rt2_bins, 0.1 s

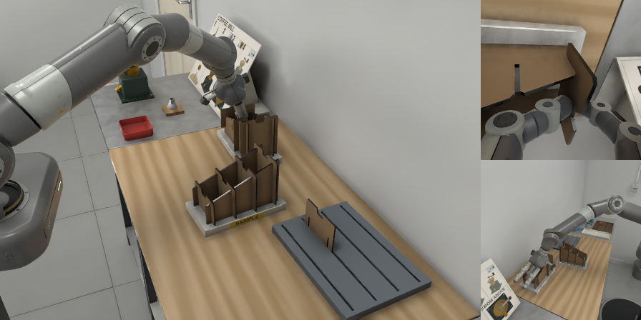R 635 614 93, 26 36 -90, -29 92 28, 0, tips 0 2 170, 30 126 155, 0 23 176, -30 126 156. Camera 415 -767 825, 13 83 -55, 99 -16 -1

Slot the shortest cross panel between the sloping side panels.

0 128 128 123 128 128 128 255 128 128 128 128 128 128 128 128 128 128 128 128
